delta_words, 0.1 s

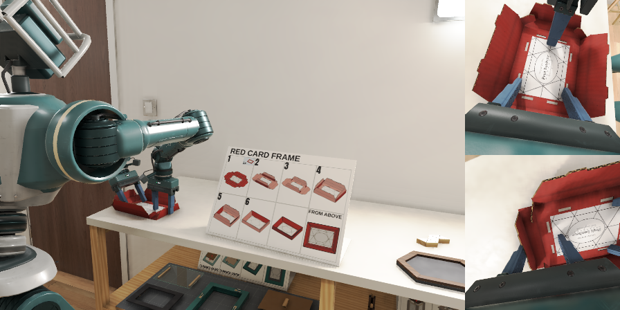R -252 469 1236, -3 100 2, -88 -4 48, 60. L -372 470 1304, 47 84 -26, -49 0 -87, 80. Base. Camera 1287, 0 21 98, 100 -1 0

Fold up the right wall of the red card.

R left 6 down 3 away 4 tipaway 0 close 1 L down 16 tipleft 1 close 1 B500500500
